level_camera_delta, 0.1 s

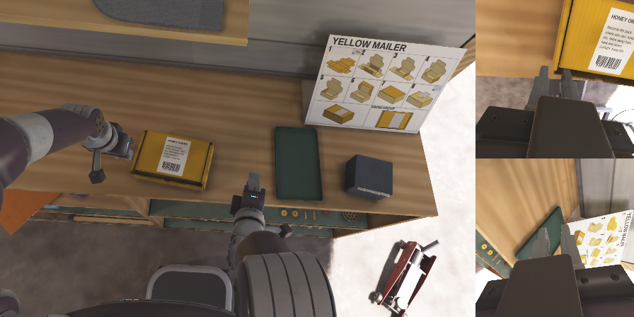R 98 685 209, 15 52 84, 9 -85 52, 20. L -248 697 281, 3 99 12, 99 -1 -17, 20. Base. Camera 844, 8 93 37, 100 -8 0

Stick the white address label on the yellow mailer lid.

R500500499 L465486501502500501500 B500500500
